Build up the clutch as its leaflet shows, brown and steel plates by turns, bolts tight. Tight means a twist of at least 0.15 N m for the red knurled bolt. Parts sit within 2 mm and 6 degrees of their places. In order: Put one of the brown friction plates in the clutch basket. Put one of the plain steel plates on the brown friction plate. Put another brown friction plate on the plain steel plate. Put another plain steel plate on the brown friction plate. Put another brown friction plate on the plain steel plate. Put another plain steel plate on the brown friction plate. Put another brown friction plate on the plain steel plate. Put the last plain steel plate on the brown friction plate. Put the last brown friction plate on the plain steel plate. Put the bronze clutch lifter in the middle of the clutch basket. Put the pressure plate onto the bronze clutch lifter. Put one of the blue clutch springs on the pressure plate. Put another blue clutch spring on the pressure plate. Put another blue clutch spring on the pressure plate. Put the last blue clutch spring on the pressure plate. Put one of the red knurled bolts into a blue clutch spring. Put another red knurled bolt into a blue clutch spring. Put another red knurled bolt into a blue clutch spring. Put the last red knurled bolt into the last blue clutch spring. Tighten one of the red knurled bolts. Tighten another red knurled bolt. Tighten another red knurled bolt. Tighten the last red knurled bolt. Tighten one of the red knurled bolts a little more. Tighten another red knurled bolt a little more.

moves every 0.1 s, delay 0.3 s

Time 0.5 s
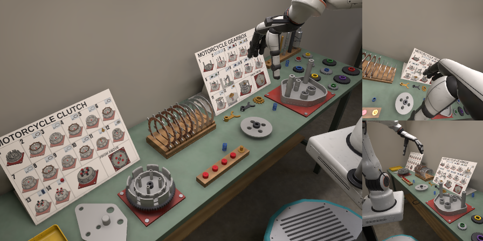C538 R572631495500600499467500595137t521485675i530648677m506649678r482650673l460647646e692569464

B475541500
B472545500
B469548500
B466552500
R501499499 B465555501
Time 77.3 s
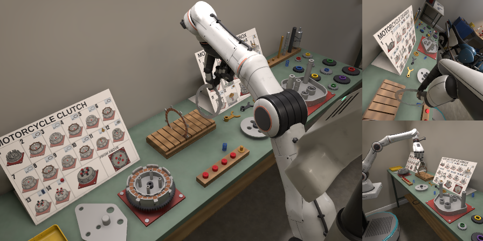C538 R534657500477597487585526546000t520557676i524573678m509562591r486559581l469559574e564607396

R481518460488503515500
R477521459488502516500
R477520458488502516500
R477519458489503516500
R476521459489503516500
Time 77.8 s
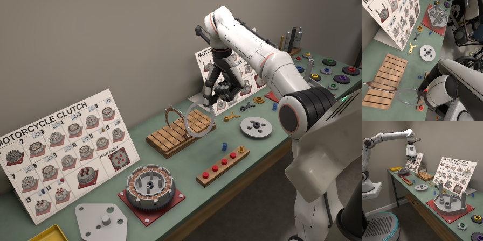C538 R524664477450582471575558533000t520557676i524573678m509563590r485560580l469559573e571599384

R475523460488503516500
R475524461488503515500
R475524462489503515500t506530487m500501499r500501499
R474523462489503516500
R476522463490503516500
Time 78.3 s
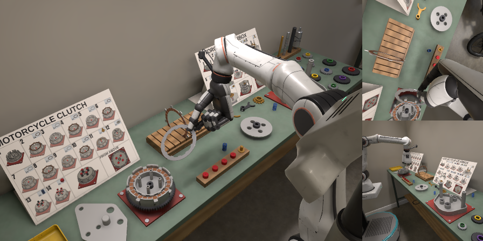C538 R509675455428556460556582515000t520557676i524573678m509563590r485560580l469559573e575595376

R477522463490503515500
R481518467491502512500
R485515473493502509500
R491509484496501506500
R495504492498501503500
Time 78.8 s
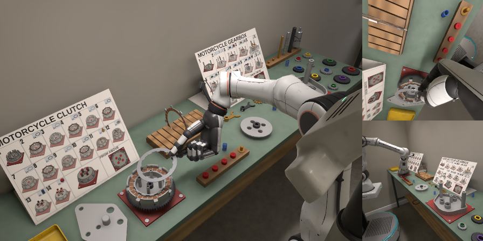C538 R495684437415529456533594498000t520557676i524573678m509564589r486561580l469559572e576594372

hold
Rt507530487
R501499499
hold
hold
